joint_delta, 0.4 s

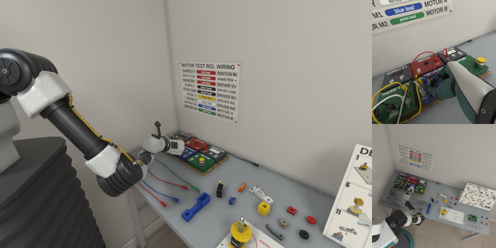R joints -14 30 84 -29 -44 143, 403 -526 57, 71 -4 -70, -7 -100 -1, 0, tips 16 35 125, 16 55 126, 7 45 63, -10 43 56, -22 42 51. Torso joints 452. Base. Camera -459 -511 580, 91 -7 -41, -11 -99 -7

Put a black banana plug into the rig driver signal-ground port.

R506492478490513505499t501520493i504480492m500499501r500500500l500500500 B500500500
